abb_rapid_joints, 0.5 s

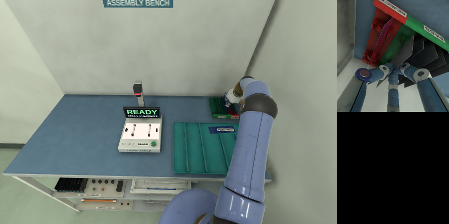R joints 23 59 2 57 12 40 -116, 742 -232 83, 45 -2 -89, 6 100 1, 0, tips 0 -7 147, 6 5 146, -6 5 146. Torso joints 570. Base. Head 0 46. Camera 21 151 736, 70 0 -72, 0 -100 0
MoveAbsJ [22.6,58.6,1.8,57.1,11.6,39.6,-116.0], vmax, fine, tool0;
g_MoveTo 0.0;
Set_thumb [0.0,-7.5,147.0];
Set_index [6.2,4.7,146.4];
Set_middle [-6.5,4.9,146.0];
Set_torso [570.4];
Set_base [0.0,0.0,0.0];
Set_head [0.0,45.7];

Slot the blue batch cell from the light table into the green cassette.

MoveAbsJ [22.8,59.5,1.9,58.0,11.4,38.3,-116.2], vmax, fine, tool0;
Set_thumb [0.0,-1.5,143.8];
Set_index [1.1,-0.1,143.3];
Set_middle [-0.6,1.0,142.7];
Set_base [0.0,0.2,0.0];
